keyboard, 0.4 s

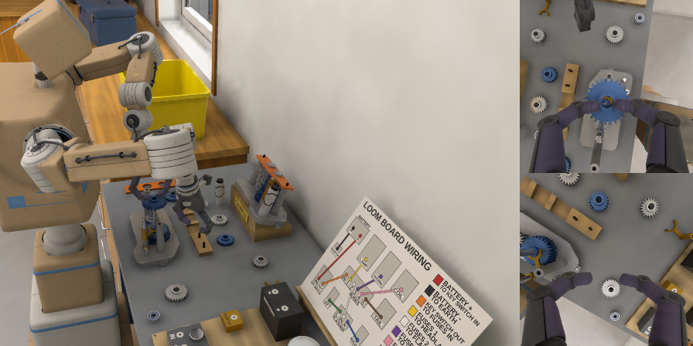R -123 843 1092, 12 98 16, 80 0 -60, 36, tips 0 -27 130, 0 26 131. L -255 826 1201, 22 91 -34, -83 -1 -55, 19, tips 0 19 131, 0 -16 131. Base. Camera 1865, 3 51 86, 100 -7 0

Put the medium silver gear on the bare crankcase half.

R> a1 L> a1 x14 B -2 6 3.6
